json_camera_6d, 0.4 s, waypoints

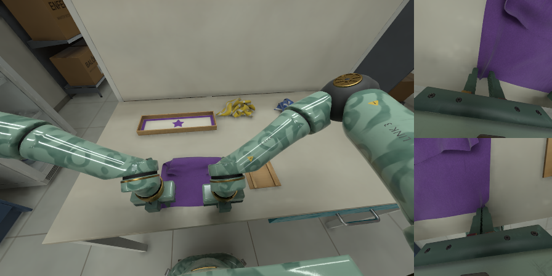R 44 220 468, 0 66 75, 100 -7 6, 2. L -147 220 468, 0 66 75, 99 -8 7, 24. Base. Head -6 49. Camera 1310, 0 -66 -75
{"right": {"position": [0.044, 0.220, 0.468], "rotation": [-0.098, -0.750, 0.654, 0.995, -0.073, 0.065], "gripper": 0.002}, "left": {"position": [-0.147, 0.220, 0.468], "rotation": [-0.103, -0.748, 0.656, 0.995, -0.078, 0.068], "gripper": 0.024}, "base": [0.000, 0.000, 0.000], "head": [-0.097, 0.850]}

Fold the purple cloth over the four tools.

{"right": {"position": [0.044, 0.222, 0.470], "rotation": [-0.097, -0.749, 0.655, 0.995, -0.073, 0.065], "gripper": 0.002}, "left": {"position": [-0.144, 0.222, 0.471], "rotation": [-0.103, -0.747, 0.656, 0.995, -0.078, 0.068], "gripper": 0.016}, "base": [0.000, 0.000, 0.000], "head": [-0.096, 0.850]}
